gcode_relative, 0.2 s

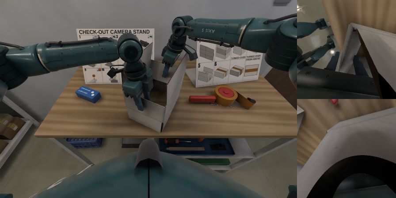R 606 -87 998, 7 16 -98, -89 45 1, 44. L 410 18 999, -7 -16 -99, 89 -45 1, 43. Base. Head 0 48. Camera 108 0 1356, 67 0 -74, 0 -100 0

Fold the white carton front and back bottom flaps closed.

T1 G91 G1 X4.7 Y-1.7 Z-0.1 A-0.4 B0.4 C0.1 S38.6
T2 G91 G1 X-3.8 Y2.0 Z0.1 A-0.3 B0.4 C0.0 S38.2
